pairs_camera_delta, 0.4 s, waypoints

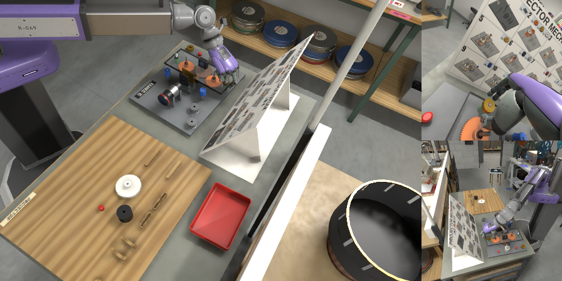R 55 -217 1089, -7 54 84, 72 60 -33, 39, tips 15 20 122, 24 75 123, 6 74 122, -8 31 78, -18 32 70. Base. Camera 842, 6 -56 -83

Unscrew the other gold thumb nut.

position x=+1 y=+0 z=+0 rotation rx=-3.9 ry=+26.1 rz=+39.8 grip=-12 thumb thumb_x=+0 thumb_y=+7 thumb_z=+0 index index_x=+0 index_y=-6 index_z=+0 middle middle_x=+0 middle_y=-6 middle_z=+0 ring ring_x=+0 ring_y=+0 ring_z=+0 little little_x=+0 little_y=+0 little_z=+1 | base forward=+0 left=+0 turn_left=+0.0
